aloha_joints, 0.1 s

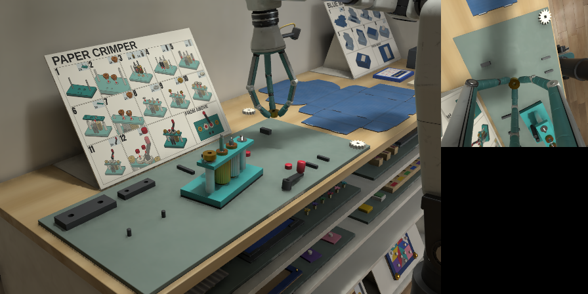R joints 91 47 -80 119 97 -102 -60, 500 -173 104, -11 -5 -99, -69 73 4, 21, tips 0 -17 198, 14 8 199, -14 9 199. Torso joints 306. Base. Camera -152 692 485, 63 -66 -40, -72 -69 -1
[1.589, 0.814, -1.404, 2.081, 1.687, -1.788, -1.051, 0.12, 0.000, -0.017, 0.198, 0.014, 0.008, 0.199, -0.014, 0.009, 0.199, 0.306, 0.000, 0.000, 0.000]

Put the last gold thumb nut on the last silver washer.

[1.601, 0.708, -1.369, 2.159, 1.698, -1.770, -1.113, 0.03, 0.000, -0.008, 0.195, 0.002, 0.000, 0.195, -0.002, 0.001, 0.194, 0.305, 0.000, 0.000, 0.000]
